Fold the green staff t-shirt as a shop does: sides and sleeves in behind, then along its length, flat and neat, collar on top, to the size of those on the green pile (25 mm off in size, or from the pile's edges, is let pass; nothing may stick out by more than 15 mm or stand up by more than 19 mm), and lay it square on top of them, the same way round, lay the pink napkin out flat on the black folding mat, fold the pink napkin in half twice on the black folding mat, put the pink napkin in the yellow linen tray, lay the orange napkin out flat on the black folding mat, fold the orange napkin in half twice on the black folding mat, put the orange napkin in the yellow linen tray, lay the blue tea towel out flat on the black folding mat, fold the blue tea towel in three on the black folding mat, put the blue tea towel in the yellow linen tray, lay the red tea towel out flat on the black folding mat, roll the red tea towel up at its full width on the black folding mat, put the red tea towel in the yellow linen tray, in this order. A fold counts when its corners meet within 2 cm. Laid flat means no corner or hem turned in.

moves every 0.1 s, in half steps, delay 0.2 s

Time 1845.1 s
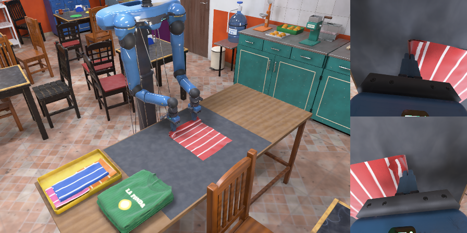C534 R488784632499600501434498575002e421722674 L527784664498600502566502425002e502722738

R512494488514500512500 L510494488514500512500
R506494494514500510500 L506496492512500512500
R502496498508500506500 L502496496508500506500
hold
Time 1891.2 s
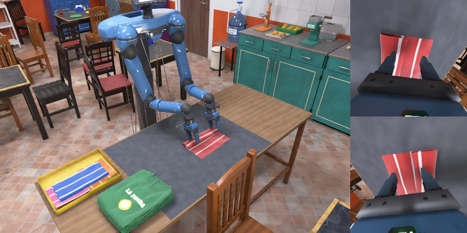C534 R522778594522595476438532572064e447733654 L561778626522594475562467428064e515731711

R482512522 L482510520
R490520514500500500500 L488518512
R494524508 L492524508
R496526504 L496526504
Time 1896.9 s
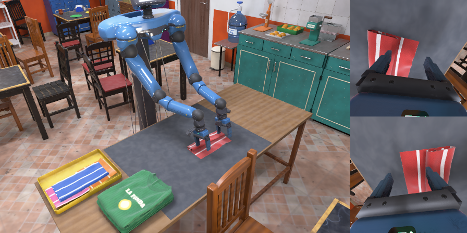C534 R536778576515598484436521574088e466715637 L575779609514598484564478426087e530711688

R463502539514500512503 L465502539514500512503
R467504535514500512500 L467502535514500512500
R476508528514500510500 L474506526514500512500
R488518516508500506500 L488516512
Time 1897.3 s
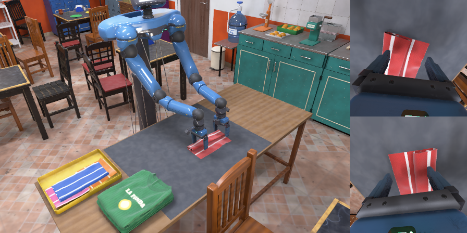C534 R531779583505600494435508575094e466716637 L570779615506600494565491425094e529712690

R496528506 L498530504
R500534502 L500536502
R500536500 L502534500
R500528500 L500526500
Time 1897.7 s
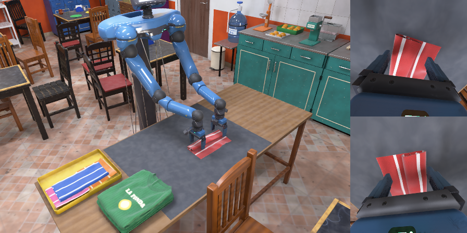C534 R527783587501600500435500576094e465716638 L566783619501600500565499424094e529712689

R498518500 L500518500
R500510498500500500500 L500512498
R500506500 L500508498
hold
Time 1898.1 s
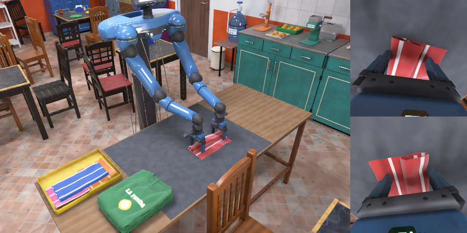C534 R527789587500600500435500576094e466715637 L567789619501600500565499424094e530710687

hold
R500500500
R500500500500500500495 L498500502500500500495
hold
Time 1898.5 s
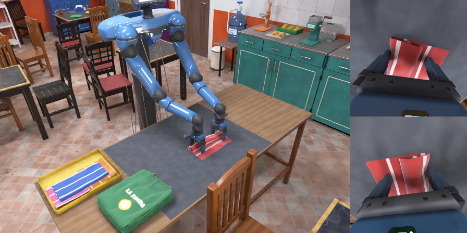C534 R527790587500600501435500576094e467715636 L567790619501600500565499424094e531709687

hold
R498500502500500500505 L500498502
hold
hold
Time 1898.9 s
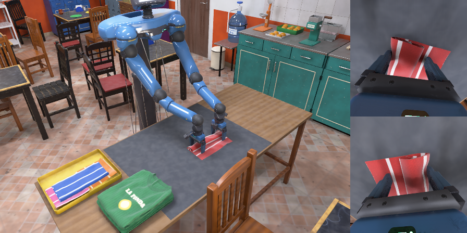C534 R527790587500600501435500576089e467714636 L566790619501600500565499424089e530709687

R500498500500500500494 L498500500500500500494
R498500502 L496502502
R496500504500500500489 L496502504500500500495
R494500506 L496500506
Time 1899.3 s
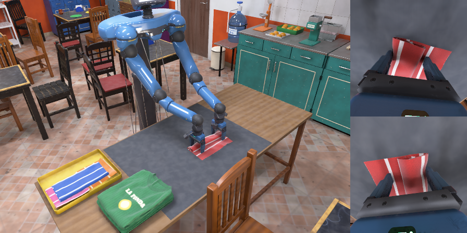C534 R527790587500600501435500576089e466715637 L566790619501600500565499424083e530709687

R496498506500500500493 L494498506500500500492
R494500506 L494498506500500500494
R494500506500500500495 L494500506500500500497
R494500506 L494500506
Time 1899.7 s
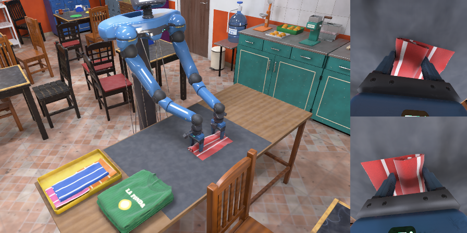C534 R526790588500600501435500576072e465716638 L565790620500600500565499424070e529712689

R496500506500500500494 L496498506500500500491
R496500506 L496498506
R496500506500500500493 L494500508500500500488
R496498506 L494500508
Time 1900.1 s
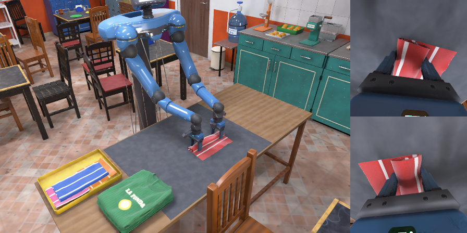C534 R525790590500600501435500576061e464718639 L564790621501600500565499424062e528714691

R496498506 L494500506
R496498506 L496500506
R496498504 L496500506
hold
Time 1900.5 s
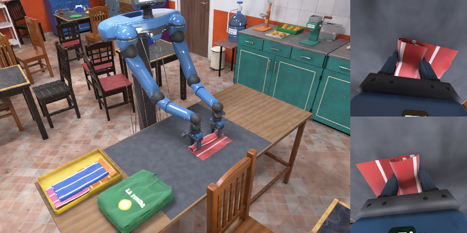C534 R524790591500600501435500576054e463719640 L563790623501600500565499424056e527716693

R498500502500500500505
hold
hold
hold
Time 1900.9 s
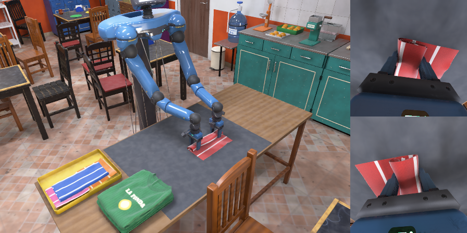C534 R524790591500600501435500576054e462720641 L563790623501600500565499424056e526717694

hold
R500498500500500500497
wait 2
R504498496490500492514 L504496496492500492504
R506494492482500484508 L506494494484500484508
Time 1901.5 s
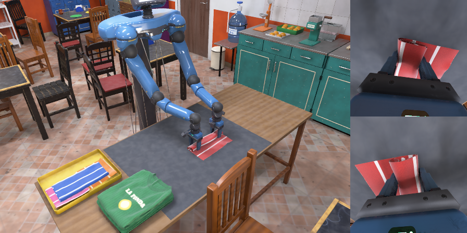C534 R524790591500600501435500576059e462720641 L563790623501600500565499424056e526717694

R506490492480500482500 L506490494480500482500
R508486492480500482500 L506486490478500484500
R508486494482500486500 L508486490482500484500
R506488494484500488500 L508488492486500486500
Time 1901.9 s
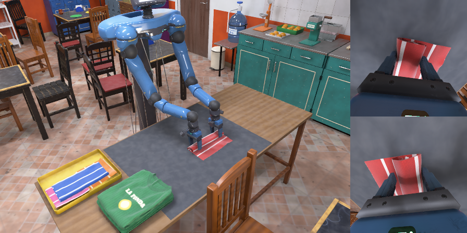C534 R525788590511599488435516575073e457725645 L564789622511599488565483425064e523723699

R508490492486500488500 L506490492486500488500
R506490492488500488500 L506490492486500490500
R506490492492500492500 L506488490492500494500
R508492492 L508490490
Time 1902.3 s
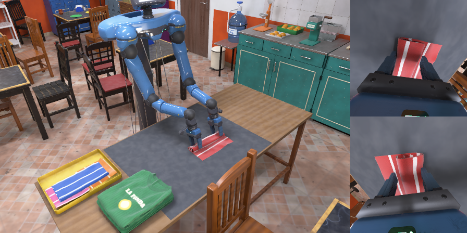C534 R527785588521595477438531572064e452730650 L566786620521595477562468428064e519728705

R510494488 L510490488
R512494486 L512492488
R512494484 L512494486
R512496484 L514494484
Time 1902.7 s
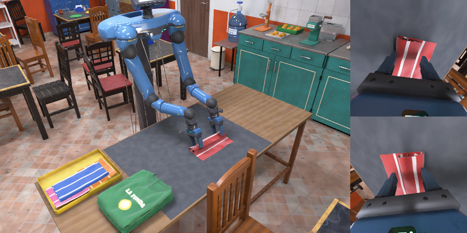C534 R529784586523594475439534571064e452730650 L567784618523594474562466429064e519727705

R514496484 L516496484
R516496484 L516496482
R516498482 L514498484
R514500484 L514498484
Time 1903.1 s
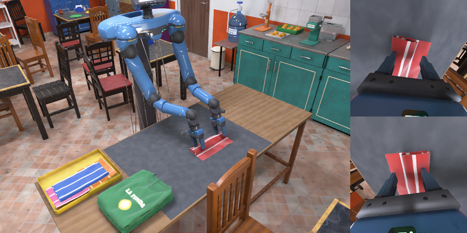C534 R532783582523594475439534571064e455727647 L571783614523594474562466429064e522724701

R512500484 L514500484
R512500484 L514500484
R514500484 L514500484
R514502484 L512500484
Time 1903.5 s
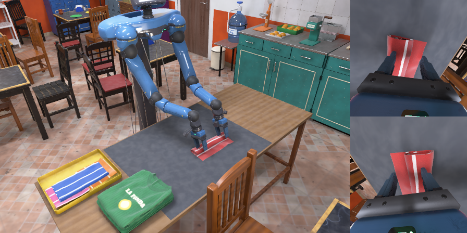C534 R535783578523594475439534571064e459724644 L574783610523594475562466429064e524720697

R514500482 L514500482
R516498480 L516500480
R518498478 L520498478
R520498478 L520498478
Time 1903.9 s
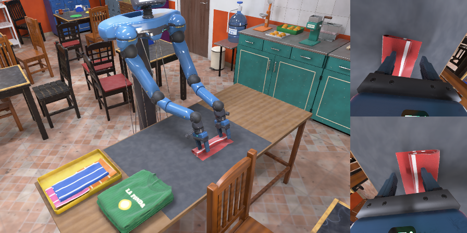C534 R538783575523594475439534571064e462720640 L577783606523594475562466429064e527716692

R520500480 L518498478
R516500482 L516498482
R512500488 L514498486
R506498492 L508500492
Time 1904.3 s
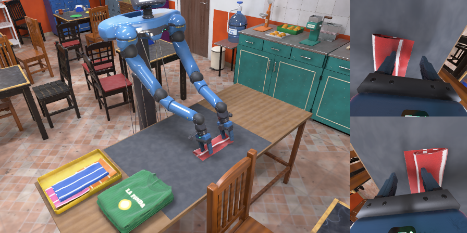C534 R543783570523594475439534571064e468713635 L581783602523594475562466429064e532707685

R502498496 L504498496
hold
L500498500
hold
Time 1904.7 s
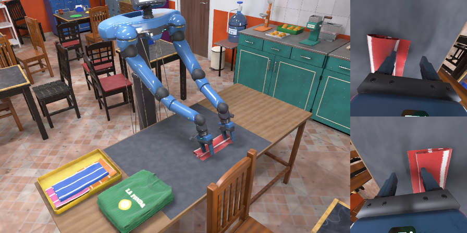C534 R544783568523594475439534571064e471709633 L583783600523594475562466429064e534699681

R500496502500500500503 L500496500498500498503
R498482504498500500500 L496482504498500498503
R496466506496500498500 L492470510496500498503
R492458510496500496500 L492462510496500496503
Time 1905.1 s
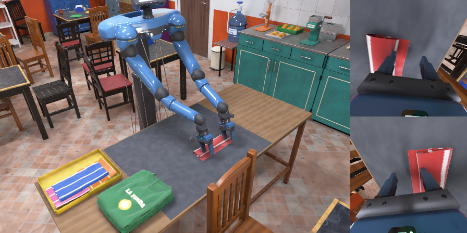C534 R544783568523594475439534571064e470709633 L583782600523594474561465429064e534700681

R488456516496500496496 L488460514496500496495
R484458520494500496500 L484458516494500496500
R480460520494500496500 L482462520496500496500
R480462520496500496500 L482464522496500496500
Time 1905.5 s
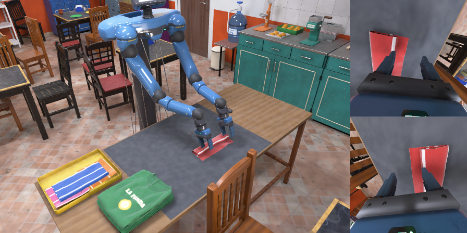C534 R542773571526592471440538570067e466716637 L581774602526592471560461430067e529712689

R482464520496500496500 L480464522496500496500
R482464524496500496500 L476462524496500496500
R478454528496500496500 L476454528496500496500
R476448530 L478448530
